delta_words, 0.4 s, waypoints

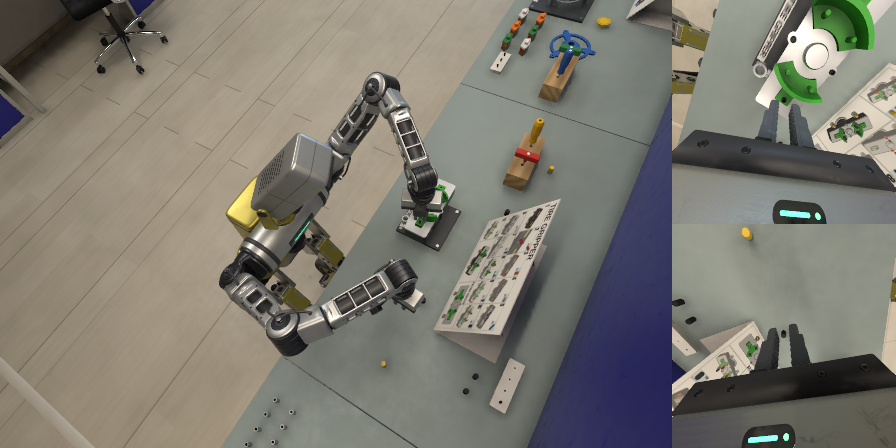R 27 1139 352, 0 100 0, -78 0 63, 16. L 105 1158 627, 0 100 0, 98 0 -19, 16. Base. Camera 1316, -12 88 47, 99 13 0

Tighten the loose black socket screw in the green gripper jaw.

R away 1 tipaway 0 L down 17 tipaway 0 B500500500
